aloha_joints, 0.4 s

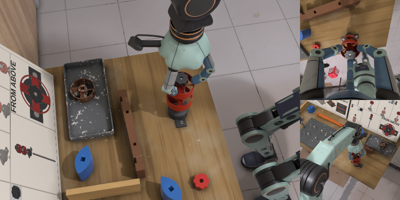R joints -4 8 102 -1 59 139, 433 31 999, 0 -1 -100, -69 -72 0, 42, tips 0 -30 146, 25 14 146, -24 15 146. Torso joints 206. Base. Camera 590 464 1684, -10 -50 -86, -97 22 -1
[-0.076, 0.139, 1.786, -0.023, 1.033, 2.425, 0.30, 0.000, -0.030, 0.146, 0.025, 0.014, 0.146, -0.024, 0.015, 0.146, 0.206, 0.000, 0.000, 0.000]

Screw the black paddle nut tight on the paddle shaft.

[-0.076, 0.139, 1.787, -0.023, 1.033, 2.426, 0.50, 0.000, -0.044, 0.147, 0.038, 0.022, 0.146, -0.038, 0.022, 0.147, 0.206, 0.000, 0.000, 0.000]
